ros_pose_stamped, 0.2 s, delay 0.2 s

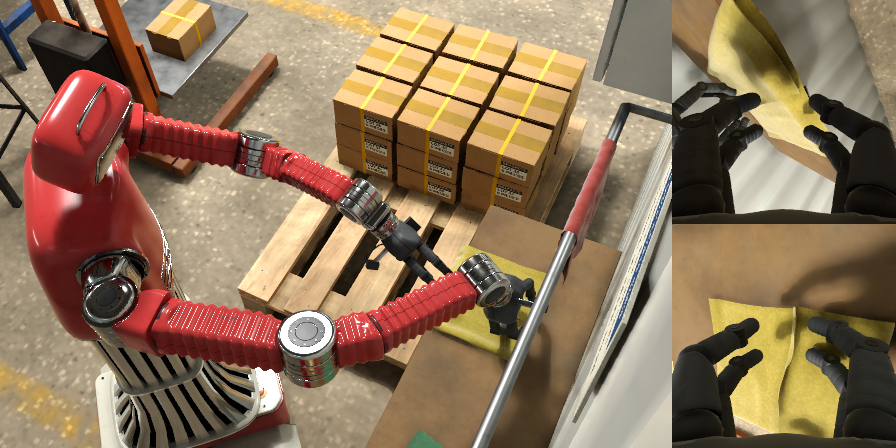R 785 -369 32, 44 8 -89, -59 -73 -36, 46, tips 19 -31 147, 18 31 147, -18 31 146, -18 -31 147. L 667 -230 28, 53 -53 -66, 3 79 -61, 46, tips 19 31 146, 18 -31 146, -18 -30 147, -18 30 146. Camera 327 -979 1352, 11 58 -81, 96 -28 -8
right_pose: {position: {x: 0.7854, y: -0.3687, z: 0.0320}, orientation: {x: -0.908, y: 0.349, z: -0.197, w: 0.121}}
right_gripper: {position: 0.0463}
right_thumb: {thumb_x: 0.0185, thumb_y: -0.0313, thumb_z: 0.1467}
right_index: {index_x: 0.0184, index_y: 0.0309, index_z: 0.1465}
right_middle: {middle_x: -0.0184, middle_y: 0.0310, middle_z: 0.1463}
right_ring: {ring_x: -0.0184, ring_y: -0.0315, ring_z: 0.1465}
left_pose: {position: {x: 0.6669, y: -0.2303, z: 0.0281}, orientation: {x: -0.075, y: 0.907, z: -0.315, w: 0.268}}
left_gripper: {position: 0.0461}
left_thumb: {thumb_x: 0.0186, thumb_y: 0.0313, thumb_z: 0.1465}
left_index: {index_x: 0.0184, index_y: -0.0308, index_z: 0.1464}
left_middle: {middle_x: -0.0184, middle_y: -0.0303, middle_z: 0.1466}
left_ring: {ring_x: -0.0184, ring_y: 0.0297, ring_z: 0.1464}

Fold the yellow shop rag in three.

right_pose: {position: {x: 0.8002, y: -0.3543, z: 0.0380}, orientation: {x: -0.892, y: 0.333, z: -0.215, w: 0.218}}
right_gripper: {position: 0.0454}
right_thumb: {thumb_x: 0.0187, thumb_y: -0.0310, thumb_z: 0.1467}
right_index: {index_x: 0.0184, index_y: 0.0308, index_z: 0.1466}
right_middle: {middle_x: -0.0184, middle_y: 0.0308, middle_z: 0.1462}
right_ring: {ring_x: -0.0184, ring_y: -0.0313, ring_z: 0.1466}
left_pose: {position: {x: 0.6539, y: -0.2024, z: 0.0375}, orientation: {x: -0.075, y: 0.907, z: -0.315, w: 0.268}}
left_gripper: {position: 0.0453}
left_thumb: {thumb_x: 0.0186, thumb_y: 0.0309, thumb_z: 0.1464}
left_index: {index_x: 0.0184, index_y: -0.0307, index_z: 0.1463}
left_middle: {middle_x: -0.0184, middle_y: -0.0308, middle_z: 0.1465}
left_ring: {ring_x: -0.0184, ring_y: 0.0293, ring_z: 0.1465}
